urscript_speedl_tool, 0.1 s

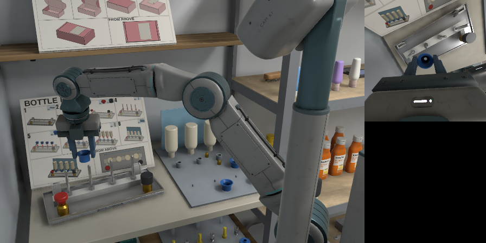R -286 462 886, -1 98 17, 100 0 6, 41. Base. Camera 633, 0 38 93, 100 0 0

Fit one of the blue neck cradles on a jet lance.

speedl(in_tool([-0.002, -0.144, 0.037, -0.02, -0.01, -0.11]), a=5)
rq_move(162)
set_base([0.000, 0.000, 0.00])
